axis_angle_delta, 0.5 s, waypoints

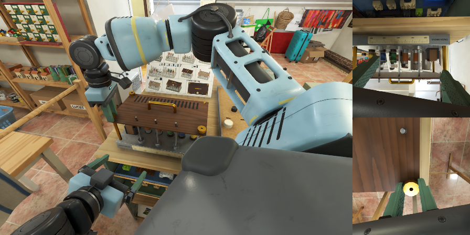R 570 -266 1005, 0 1 -100, -56 83 0, 25. L 411 -170 955, 33 -83 -45, 94 26 20, 110. Base. Head -55 40. Camera 160 -70 1327, 44 -63 -64, -82 -57 0

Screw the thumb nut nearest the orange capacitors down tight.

right position: 0.0 0.0 0.0; rotation: 0.00 0.01 -1.00 45.9; gripper: 2.3
left position: 0.0 0.0 0.0
base: 0.0 0.0 0.0
head: 0.1 0.0
